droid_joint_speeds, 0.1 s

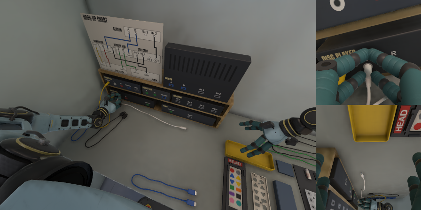R joints 72 52 -83 83 108 -70 -161, 514 -192 923, -4 50 -87, -100 -8 0, 112, tips 19 -66 131, 19 66 131, -19 66 131, -19 -66 131. L joints 18 73 -67 80 -81 -42 -119, 526 507 856, 98 10 -15, 6 -97 -25, 0, tips 19 5 129, 19 -5 129, -19 -10 131, -19 10 131. Torso joints 733. Base. Head 26 49. Camera 120 35 1431, 59 29 -75, 43 -90 0

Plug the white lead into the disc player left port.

[0.00, 0.00, 0.00, 0.00, 0.00, 0.00, 0.00, 0.00, 0.000, 0.000, 0.000, 0.000, 0.000, 0.000, 0.000, 0.000, 0.000, 0.000, 0.000, 0.000, 0.01, -0.04, 0.00, -0.02, -0.01, 0.01, -0.01, 1.00, 0.000, 0.000, 0.000, 0.000, 0.000, 0.000, 0.000, 0.000, 0.000, 0.000, 0.000, 0.000, 0.000, 0.000, 0.000, 0.00, 0.00, 0.00]
